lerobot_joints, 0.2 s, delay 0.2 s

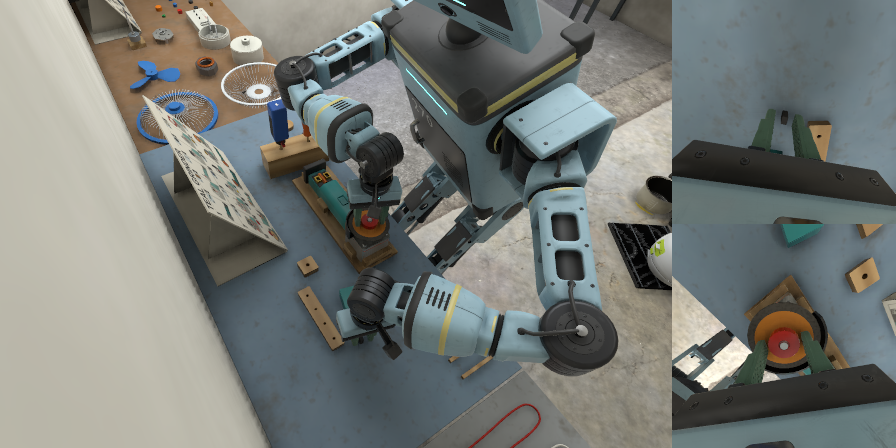R joints 105 -5 -88 102 81 -94 32, 321 111 117, 0 1 -100, 96 -27 0, 48. L joints 94 65 -87 112 -104 79 -48, 439 336 25, 0 1 -100, 99 -11 0, 25. Torso joints 425. Base. Camera 633 588 861, -25 -54 -81, -92 39 3
{"right_j1.pos": 105.2, "right_j2.pos": -5.2, "right_j3.pos": -88.4, "right_j4.pos": 102.3, "right_j5.pos": 81.3, "right_j6.pos": -94.0, "right_j7.pos": 32.5, "right_grip.pos": 43, "left_j1.pos": 94.1, "left_j2.pos": 64.6, "left_j3.pos": -87.3, "left_j4.pos": 111.7, "left_j5.pos": -104.5, "left_j6.pos": 78.8, "left_j7.pos": -48.0, "left_grip.pos": 23, "t1.pos": 425.4, "forward.pos": 0.0, "left.pos": 0.0, "turn_left.pos": 0.0}

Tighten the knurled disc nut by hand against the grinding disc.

{"right_j1.pos": 106.6, "right_j2.pos": -5.0, "right_j3.pos": -89.7, "right_j4.pos": 102.4, "right_j5.pos": 82.3, "right_j6.pos": -92.2, "right_j7.pos": -16.1, "right_grip.pos": 43, "left_j1.pos": 94.1, "left_j2.pos": 64.5, "left_j3.pos": -87.3, "left_j4.pos": 111.7, "left_j5.pos": -104.5, "left_j6.pos": 78.7, "left_j7.pos": -48.0, "left_grip.pos": 23, "t1.pos": 425.5, "forward.pos": 0.0, "left.pos": 0.0, "turn_left.pos": 0.0}
